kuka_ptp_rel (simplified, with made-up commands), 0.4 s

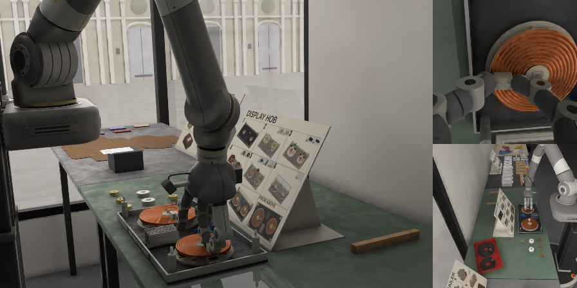R joints 55 41 6 123 -5 26 -152, 339 -291 905, 0 14 -99, -6 99 14, 15, tips 0 -22 174, 30 94 176, 0 16 178, -30 95 176. Torso joints 896. Base. Camera 31 -1197 1292, 33 92 -19, 94 -35 -4

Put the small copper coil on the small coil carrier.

PTP_REL {A1 -0.01, A2 0.06, A3 0.00, A4 -0.04, A5 0.00, A6 -0.02, A7 0.01}
GRIP(21.3)
SET_thumb({thumb_x 0.0, thumb_y -27.4, thumb_z 9.9})
SET_middle({middle_x 0.0, middle_y 47.7, middle_z 28.2})
